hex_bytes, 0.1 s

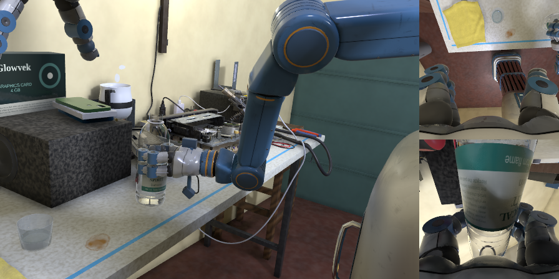R -108 262 756, -98 0 19, -19 0 -98, 48, tips 0 -35 115, 15 35 117, -15 36 117. L -208 27 464, 0 100 0, 54 0 84, 115, tips 0 72 116, 15 -71 117, -15 -71 117. Camera 377, 2 27 96, 100 -8 0

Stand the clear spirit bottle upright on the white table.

800800800800800800AF48007CC80D800834807800834807800800800800800800000800800800800800800800800800
